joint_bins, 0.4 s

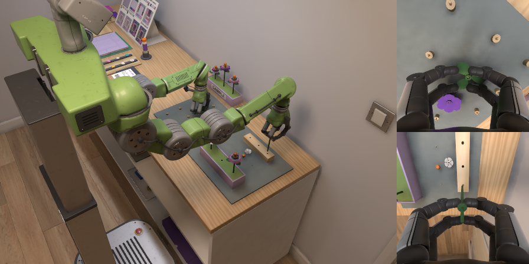R joints 3 47 22 36 131 134 128, 681 -230 161, 0 0 -100, 100 -2 0, 2, tips 19 -9 130, 18 8 130, -18 6 129, -18 -6 129. L joints 2 23 38 31 144 111 -9, 617 211 15, 0 0 -100, 88 48 0, 14, tips 18 16 130, 18 -14 130, -18 -15 131, -18 14 131. Torso joints 739. Base. Camera -178 -898 1180, 42 59 -69, 82 -57 0

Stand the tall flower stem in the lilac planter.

120 73 192 142 92 175 100 1 128 128 128 128 128 128 128 128 128 128 128 128 128 130 122 134 127 130 127 0 128 128 128 128 128 128 128 128 128 128 128 128 129 128 128 128
